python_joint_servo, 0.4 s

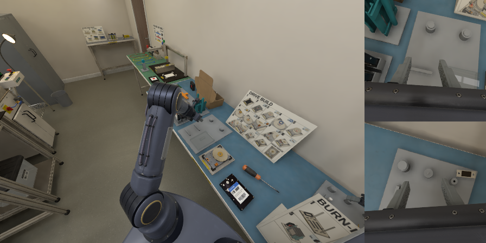R joints 24 48 -39 68 49 41 111, 543 -607 82, 47 -7 -88, -15 -99 0, 58. L joints -11 45 -31 89 65 24 93, 652 246 127, 60 -22 -77, -34 -94 0, 50. Torso joints 581. Camera 45 39 736, 61 34 -71, 49 -87 0
right.servo_j([0.413, 0.834, -0.677, 1.179, 0.860, 0.718, 1.938])
right.gripper.move(0.058)
left.servo_j([-0.184, 0.779, -0.545, 1.551, 1.132, 0.414, 1.617])
left.gripper.move(0.050)
torso.move(0.581)

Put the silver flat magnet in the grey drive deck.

right.servo_j([0.605, 0.934, -0.662, 0.933, 0.935, 0.749, 2.026])
